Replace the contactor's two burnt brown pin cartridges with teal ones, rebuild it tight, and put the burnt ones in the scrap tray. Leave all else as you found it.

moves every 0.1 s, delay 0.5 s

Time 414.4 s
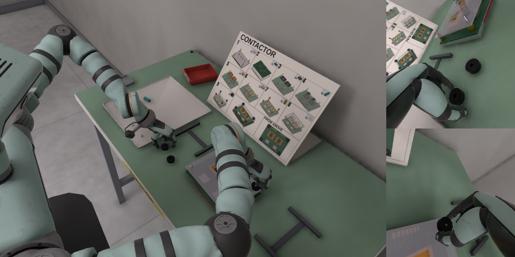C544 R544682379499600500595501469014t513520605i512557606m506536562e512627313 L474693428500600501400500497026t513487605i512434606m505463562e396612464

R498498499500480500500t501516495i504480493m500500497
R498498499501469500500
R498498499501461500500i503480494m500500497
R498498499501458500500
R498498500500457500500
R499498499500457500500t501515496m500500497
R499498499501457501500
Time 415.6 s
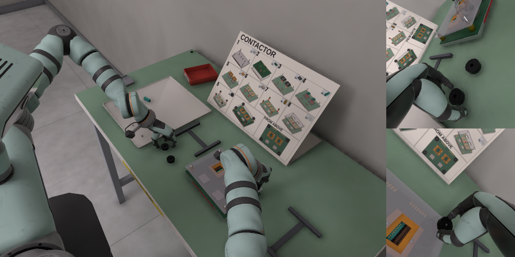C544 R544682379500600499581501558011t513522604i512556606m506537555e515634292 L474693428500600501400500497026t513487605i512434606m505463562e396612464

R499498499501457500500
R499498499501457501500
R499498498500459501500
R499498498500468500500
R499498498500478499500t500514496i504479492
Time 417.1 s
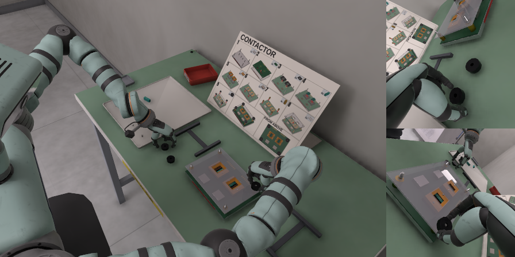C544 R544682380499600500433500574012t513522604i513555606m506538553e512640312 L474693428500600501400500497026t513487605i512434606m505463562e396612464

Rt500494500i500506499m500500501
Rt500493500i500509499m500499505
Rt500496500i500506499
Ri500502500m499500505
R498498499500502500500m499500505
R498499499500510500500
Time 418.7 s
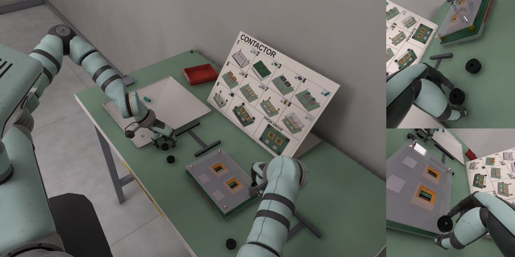C544 R544682379499600498497502600025t512514605i512565606m505537562e515639290 L474693428500600501400500497026t513487605i512434606m505463562e396612464

R499498500500543499500
R499498500499543499500
R499498500499543500500
R499498500499543500500
R499498499499541500500
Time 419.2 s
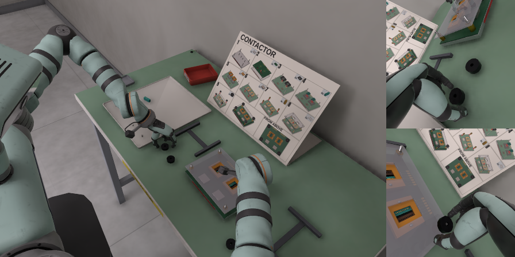C544 R544682379498600500564501576025t512514605i512565606m505537562e515632289 L474693428500600501400500497026t513487605i512434606m505463562e396612464

R498498499499533500500
R498498499499523499500
R498498499499512499500
hold
hold
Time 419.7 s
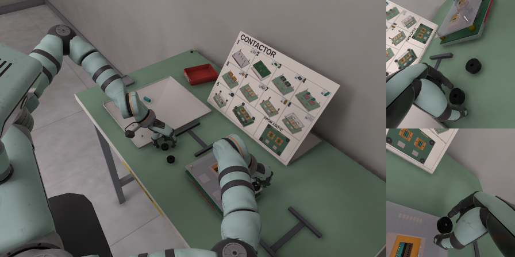C544 R544682379499600501600501505025t512514605i512565606m505537562e514628303 L474693428500600501400500497026t513487605i512434606m505463562e396612464

Rt500503500i500495500
Rt500505500i500493500
Rt500505500i500493500
Rt500505500i500492500
Rt500504500i500492500
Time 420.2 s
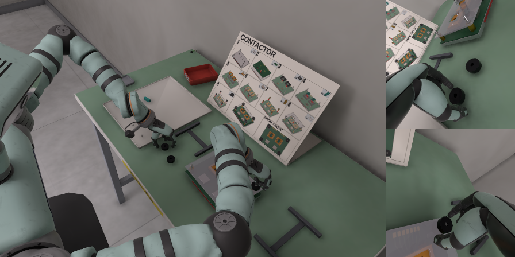C544 R543682380500600500595500468025t512514605i512565606m505537562e512626313 L474693428500600501400500497026t513487605i512434606m505463562e396612464

Rt500505500i500497499
Rt500505500
Rt500502499i501492498
Rt501506498i502487497m500500499
Rt501511497i503482496m500500497
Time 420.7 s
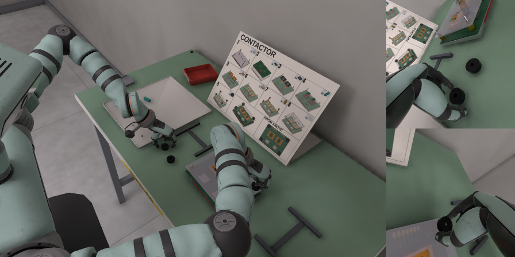C544 R543682379500600500595500469015t513519605i512558606m505537562e512626313 L474693428500600501400500497026t513487605i512434606m505463562e396612464

R499498499500498501500t501513497i503481495
R498498500500490501500m500500497
R498498500500480500500t501514496m500500497
R498499499501469500500
R498498499501461500500m500500497
R498498499501458500500e504508467
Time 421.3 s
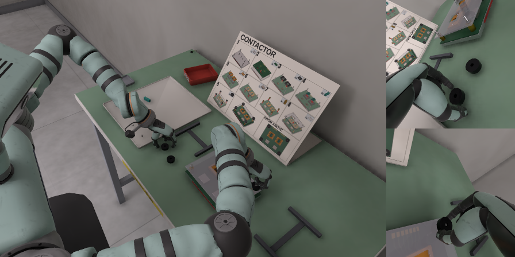C544 R544682379500600500595500469012t513521604i513555606m505537560e512626313 L474693428500600501400500497026t513487605i512434606m505463562e396612464

R499498500501457501500
R498498499500457501500t500512497i503482494m500500498
R498499499501457500500
R498499499501457500500
R498498498501457500500m500501499
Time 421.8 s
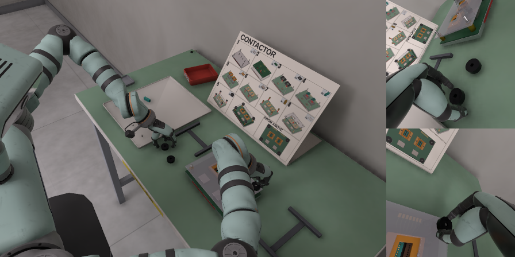C544 R544682379499600500598501521011t513522604i512555606m505537556e514629302 L474693428500600501400500497026t513487605i512434606m505463562e396612464

R498498498501457501500
R499498498501457501500
R499499499500457500500
R498499498500457500500
R498499498500457501500
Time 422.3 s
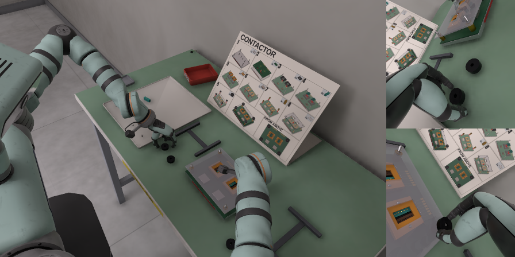C544 R544682380500600499552501586011t513522604i512555606m505537554e515633288 L474693428500600501400500497026t513487605i512434606m505463562e396612464

R499498498500459501500
R499498498500468500500
R499498498500478500500
R499498498500488500500
hold
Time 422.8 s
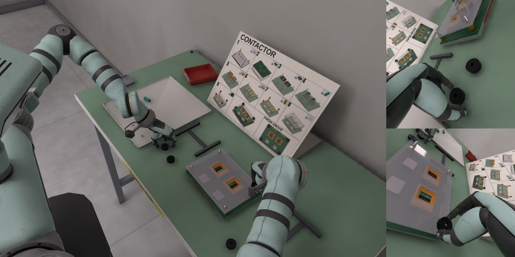C544 R544682380500600499464501593012t513522604i512555606m505538553e514640299 L474693428500600501400500497026t513487605i512434606m505463562e396612464

hold
Rt500510498i502486496
Rt500503499i501495499
Rt500499500i500501500
Rt500499500i500501500
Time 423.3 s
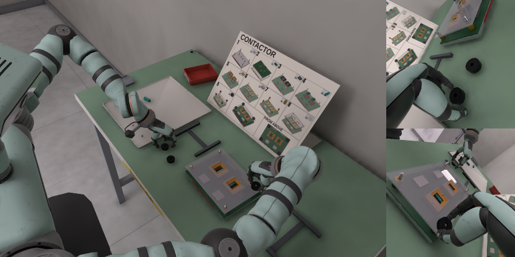C544 R544682380499600500433499574012t513522604i512555606m505538553e512639311 L474693428500600501400500497026t513487605i512434606m505463562e396612464

Rt500498500i500501500
Rt500497500i500501500
Rt500494500i500506499m500500501
Rt500492500i501510498m500499504
Rt500495500i501507499m500500505
Rt499498500i500503500m500500505
R498498499500502500500i500499500m500500505
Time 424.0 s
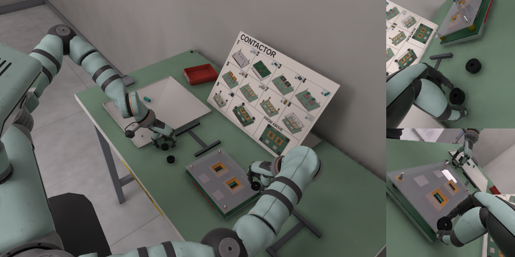C544 R544682380499600499433500575015t513520604i512558606m505538553e511639312 L474693428500600501400500497026t513487605i512434606m505463562e396612464

R498498499500510500500t500501500m500499504
R499499499500520500500
R499499498500531500500
R499498498500539500500m500500501
R499498498501542500500e504492465
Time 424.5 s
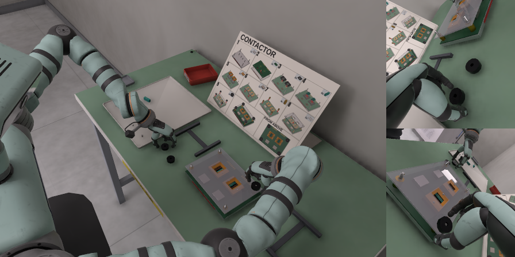C544 R544682380499600499434500575026t513513604i513566605m505537559e512639312 L474693428500600501400500497026t513487605i512434606m505463562e396612464

R498498499501542500500e503486473
R498498500500542500500e501485483
R499499500500542500500
R499498500501542499500
R498499500500543499500
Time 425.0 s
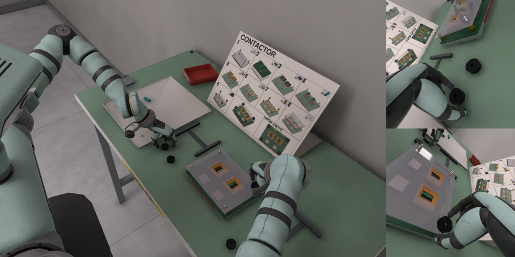C544 R544682379499600498481501598024t513514604i513565605m505536562e514641297 L474693428500600501400500497026t513487605i512434606m505463562e396612464

R499498500500543500500
R499498500500543500500
R499499500500543500500
R499498500499543499500
R499498500499543499500
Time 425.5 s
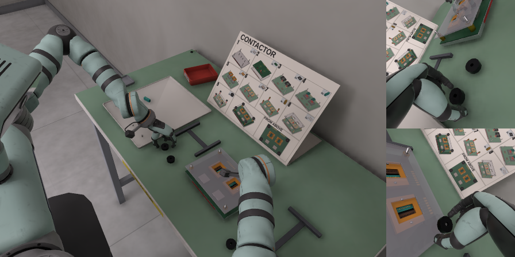C544 R544682379499600499558501581024t513514604i513565605m505537562e515632288 L474693428500600501400500497026t513487605i512434606m505463562e396612464

R499498499499541500500
R499498499499533500500
R498498499499523500500
R498498499499512500500
hold
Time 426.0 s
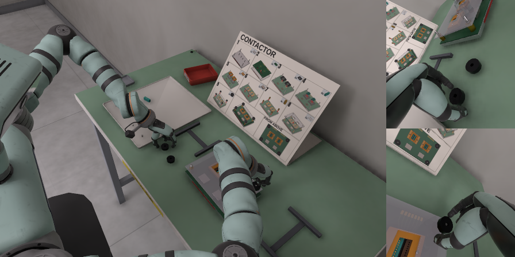C544 R544682379499600501600501505024t513514604i513565605m505537562e514627304 L474693428500600501400500497026t513487605i512434606m505463562e396612463

hold
Rt500502500i500498500
Rt500505500i500496500
Ri500496500
Rt500504500i500496500
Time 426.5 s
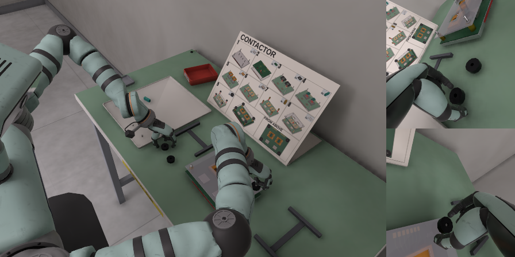C544 R543682380499600501595501468024t513514604i513565605m505537562e512625313 L474693428500600501400500497026t513487605i512434606m505463562e396612463

Rt500504500i500496500
Rt500504500i500496500
Rt500504500i500496500
Rt499500500i499500500
Rt500505499i500495499m500500499
Rt501510497i502490497m500500497
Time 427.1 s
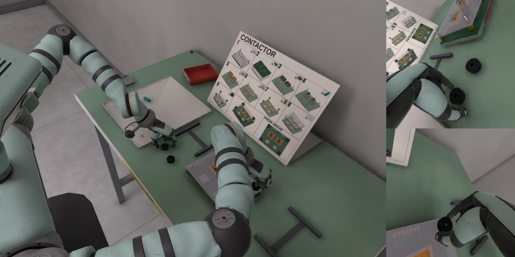C544 R543682380499600500595501469017t513519604i513560605m505537562e512625313 L474693428500600501400500497026t513487605i512434606m505463562e396612464

R499499498500498500500t501513496i502487496
R499499499500490500500m500500497
R499498499500480500500t501513497i501488497m500500497
R499498499501469500500e506505474
R500499498501462500500m500500497
R500499498501458500500
R500499499500457501500
R500498499500457501500m500500498
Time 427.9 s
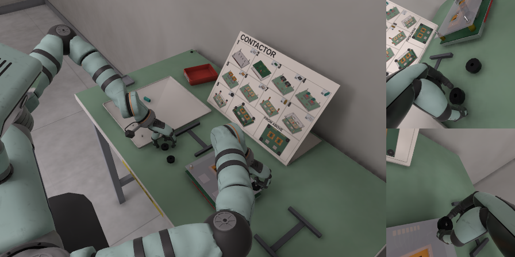C544 R544682380499600500597501475012t513522604i513557605m506537559e512625312 L474693428500600501400500497026t513487605i512434606m505463562e396612464

R499498499501458500500
R499498499502458500500
R499498499501457501500t498512497m500501498
R499498499501457501500
R499499500501457501500
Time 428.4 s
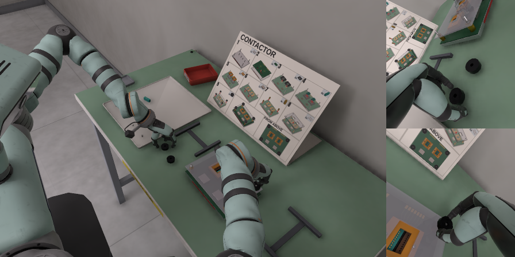C544 R544682379499600499590501545011t514523604i512557605m506537556e515629295 L474693428500600501400500497026t513487605i512434606m505463562e396612464

R500499500501457501500
R500499500501458501500
R499499500500458500500
R498499500500459500500
R498499500500467501500
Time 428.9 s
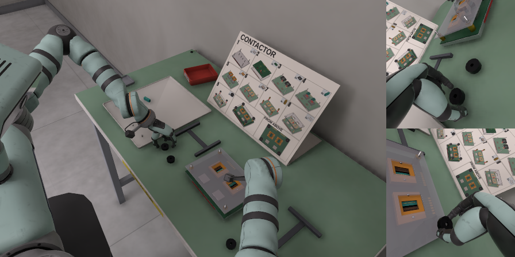C544 R544682379499600499529501596011t514523604i512557605m506537553e515634288 L474693428500600501400500497026t513487605i512434606m505463562e396612464

R498499499500477501500
R498498499500488500500
hold
hold
hold
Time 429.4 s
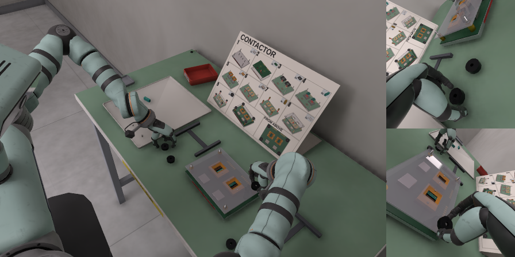C544 R544682380500600499451500587011t513523604i512557605m506538553e513640303 L474693428500600501400500497026t513487605i512434606m505463562e396612463

hold
hold
hold
hold
Rt499506499i501493499
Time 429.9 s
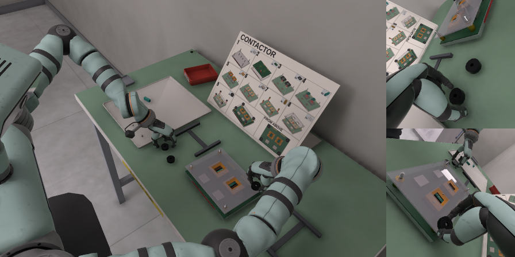C544 R544682380499600500434500575011t513523604i512557605m506538553e512639311 L474693428500600501400500497026t513487605i512434606m505463562e396612463

Rt501500500i500499500
Rt500499500i500501500
R498499499t500499500i500502500
Rt499498500i500502500
Rt500498500i500503500
Rt499493500i500505500m500499504
R498498499m500500505
Rm500500505
Rt500498500m500500505
Rm500500504
Rm500499504
R498498499500505500500
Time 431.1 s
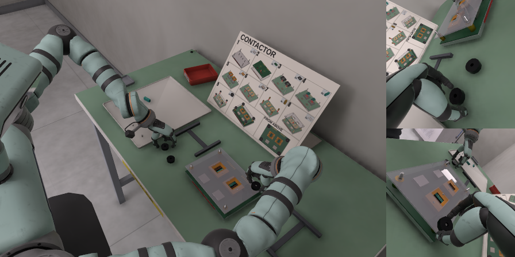C544 R544682380499600500434500575018t513519605i512561605m506537553e512639311 L474693428500600501400500497026t513487605i512434606m505463562e396612464

R498498499500514500500
R499498499500525500500
R499499498500536500500e506499463
R499499498500541500500
R499499498501542500500i500501500
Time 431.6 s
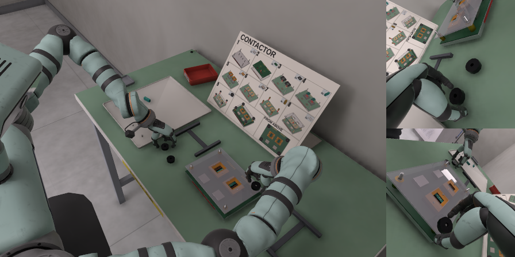C544 R544682380499600500435500576024t512514605i512564605m506537562e512639310 L474693428500600501400500497026t513487605i512434606m505463562e396612464

R499498499501543500500
R498498500501543500500
R498498500500542500500
R499498500500542500500
R499498500500543499500
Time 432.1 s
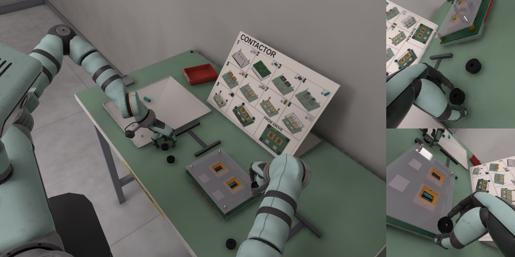C544 R544682380499600498481502598024t513514605i512564605m506536562e514638294 L474693428500600501400500497026t513487605i512434606m505463562e396612464

R499498500500543499500
R500498500500543500500
R500498500500543500500
R499498500499543500500
R498498500499543500500
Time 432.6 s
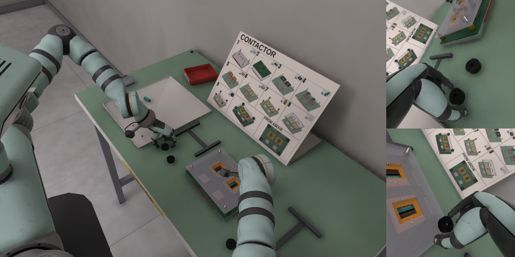C544 R544682379499600499565501576024t513514605i512565605m506536562e515628290 L474693428500600501400500497026t513487605i512434606m505463562e396612463

R498498499499537499500
R499498499498528499500
R499498499499517500500
R498498499499507500500
hold
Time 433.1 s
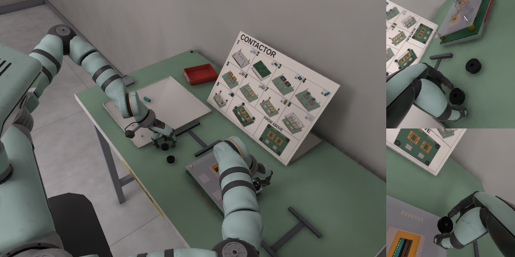C544 R544682380498600501600502505024t513514605i512565605m506536562e513624306 L474693428500600501400500497026t513487605i512434606m505463562e396612463

hold
hold
hold
Rt500506500i500495500
hold
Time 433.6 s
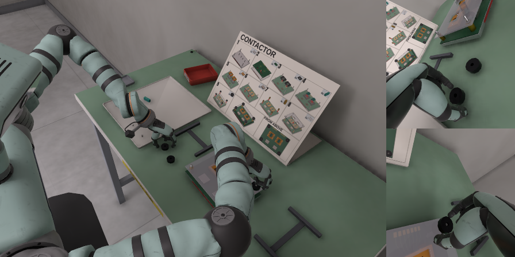C544 R543682380500600500595500469024t513514605i512565605m506536562e511623314 L474693428500600501400500497026t513487605i512434606m505463562e396612464

Rt500506500i500495500
Rt500505500i500495500
Rt500505500i500495500
Rt500505500i501500500
Rt500502499i501497499
Rt500507498i501491498m500500499
Rt501511497i501486497m500500497
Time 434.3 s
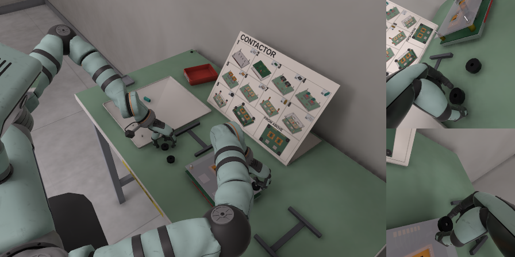C544 R543682380500600500595500469017t513519605i512561605m506536562e511623314 L474693428500600501400500497026t513487605i512434606m505463562e396612464

Rt501513496i502485496
R499498499501495500500t502513496m500500497
R499498499501485500500m500500497
R499498499500475500500e506504479
R500498499500465501500m500500497e507506471
R500498499500459501500e506509466
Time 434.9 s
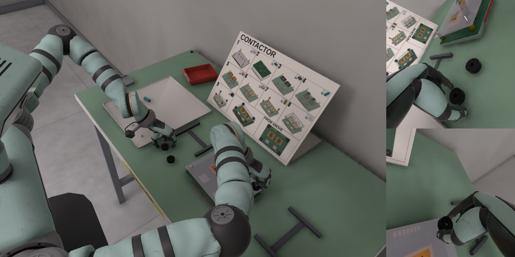C544 R543682380500600500595500469012t512523605i513558605m506536560e511623314 L474693428500600501400500497026t513487605i512434606m505463562e396612464

R499498499501458500500e504510466
R499498499501458500500t500513497m500500498e502510469
R499498499501457501500
R499498499501457501500
R499498499501458500500m500501499
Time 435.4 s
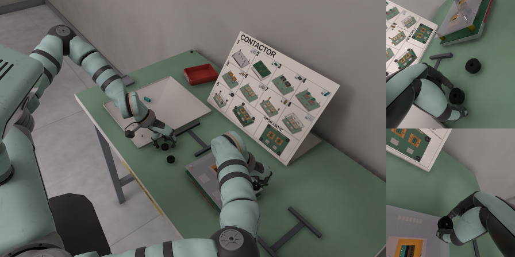C544 R543682380499600499599501513011t514523604i513557605m506536556e514624305 L474693428500600501400500497026t513487605i512434606m505463562e396613464

R499498499501458500500
R499498499501457501500
R499498500501457501500
R499498500501457500500
R499498500500457500500
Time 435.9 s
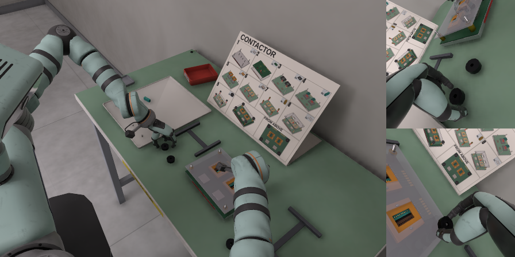C544 R544682379499600499558501581011t514523604i513557605m506536554e515629289 L474693428500600501400500497026t513487605i512434606m505463562e396613464

R498498500500457500500
R498498500500463499500
R498498500500472499500
R498498499499482500500t498513496m500501499
hold
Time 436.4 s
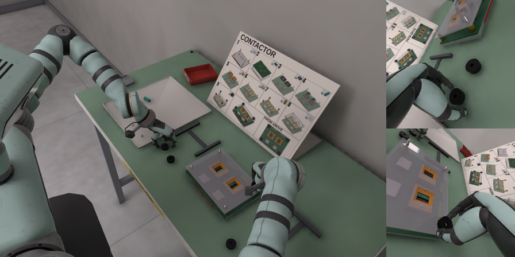C544 R544682379499600500481500598011t514523605i513557605m506537553e515637292 L474693428500600501400500497026t513487605i512434606m505463562e396613464

hold
hold
R498498499500500499500t500507499i501494499
Rt501500500i500499500
Rt500499500i500501500
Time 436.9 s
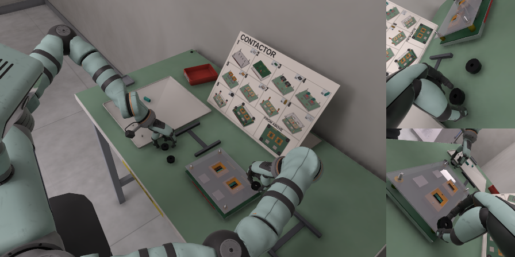C544 R544682380499600500434499575012t514523605i513557605m506538553e512639311 L474693428500600501400500497026t513487605i512434606m505463562e396612464

Rt500499500i500502500
Rt500499500i500502500
Rt500498500i500503500
Rt499493499i500505500m500499504
Rm500499505
Ri500503500m500500505
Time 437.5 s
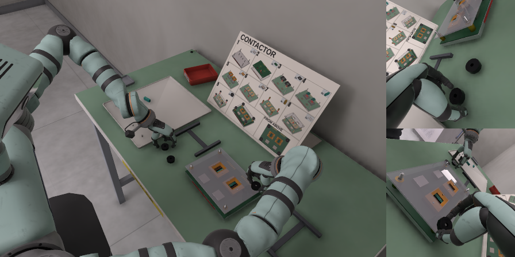C544 R544682380499600500434500575015t514521605i513558605m506538552e512638311 L474693428500600501400500497026t513487605i512434606m505463562e396612464

Rm500500505
R498499499500505500500t499500500m500500504
R498499499500515500500m499499504
R499498498500526500500
R500498498500535500500e505497464
R499498499500541500500
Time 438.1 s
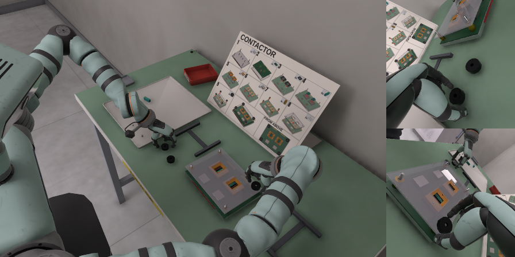C544 R544682380499600500434500575024t513514604i513564605m506537558e512638311 L474693428500600501400500497026t513487605i512434606m505463562e396613464

R499498499501543500500
R499498499501542500500
R498498500501542500500
R498498500500542499500
R499498500500542500500
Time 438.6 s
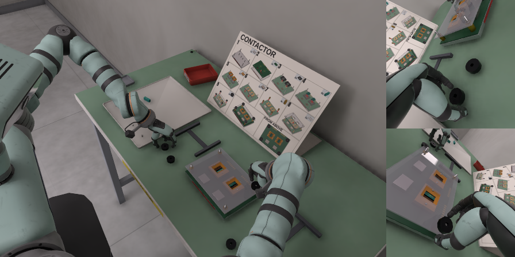C544 R544682380499600498473502596024t512514604i513564605m505536562e514639298 L474693428500600501400500497026t513487605i512434606m505463562e396612464

R499498500500543500500
R499498499500543500500
R499498499500543499500
R499498500499543499500
R500498500499543499500
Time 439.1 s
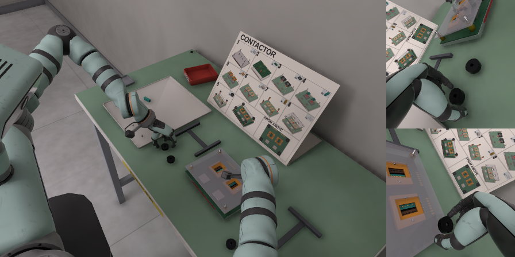C544 R544682379499600499551501586024t512514604i513564605m505536562e515629288 L474693428500600501400500497026t513487605i512434606m505463562e396613464

R499498500499543500500
R498498500499537500500
R498498499499528500500
R499498498499517500500
R499498499499507500500
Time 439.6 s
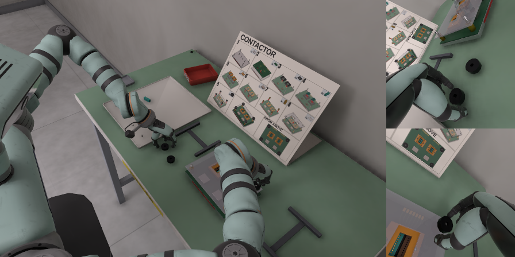C544 R544682379499600501598501521024t512514604i513564605m505536562e515624298 L474693428500600501400500497026t513487605i512434606m505463562e396612464

hold
hold
R499498498
hold
Rt501505500i500496500
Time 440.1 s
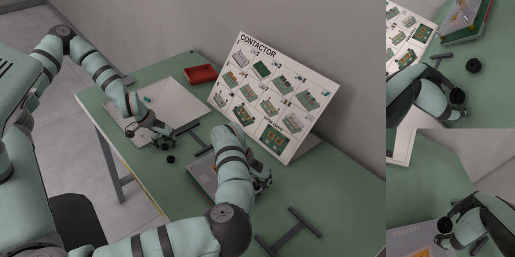C544 R543682380499600501595501469024t512514604i513564605m505536562e512621313 L474693428500600501400500497026t513487605i512434606m505463562e396612464

hold
Rt500504500i499496500
Rt500504500i500496500
Ri500496500
Rt500503500i500495500
Rt500503500i500501500
Rt500504500i500501500
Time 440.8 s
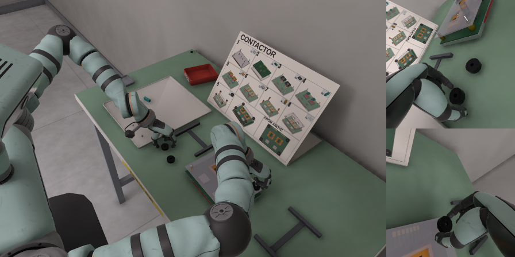C544 R543682379499600500595501469017t513518604i513560605m505536562e511621314 L474693428500600501400500497026t513487605i512434606m505463562e396612464

R499499499500495500500t500502500i500495499
R499499499500485500500t500507498i501489498m500500498
R499499499500474500500t501511497i502484496m501500497
R500498499501465500500t501509497i502487497e507506470
R499498499501460500500t500504499i501493498m500500497e506507466
R499498499501458500500t500506498i501492498e504510467
R499498499501457500500t499508498i501491498m500500497
